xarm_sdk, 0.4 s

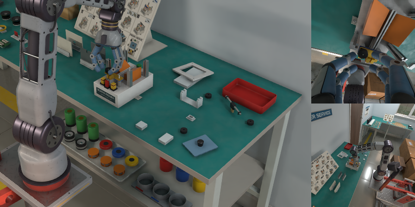R 680 56 124, -24 -9 -97, 34 -94 0, 36, tips 18 -24 146, 18 28 148, -18 23 146, -18 -23 147. Base. Camera -389 -1053 1100, 62 51 -59, 64 -76 2
arm.set_servo_cartesian([680.3, 55.9, 123.9, 179.9, 15.0, 19.9])
arm.set_gripper_position(243)
arm.move_thumb(18.4, -23.7, 146.1)
arm.move_index(18.4, 28.3, 147.9)
arm.move_middle(-18.4, 22.9, 146.5)
arm.move_ring(-18.4, -23.4, 146.6)
base.move(0.0, 0.0, 0.0)

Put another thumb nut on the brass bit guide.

arm.set_servo_cartesian([678.2, 38.4, 167.9, 180.2, 12.5, 29.5])
arm.set_gripper_position(216)
arm.move_thumb(18.8, -23.4, 145.9)
arm.move_index(18.4, 24.2, 146.8)
arm.move_middle(-18.4, 23.6, 146.5)
arm.move_ring(-18.4, -22.9, 146.0)
base.move(0.0, -0.1, 0.0)
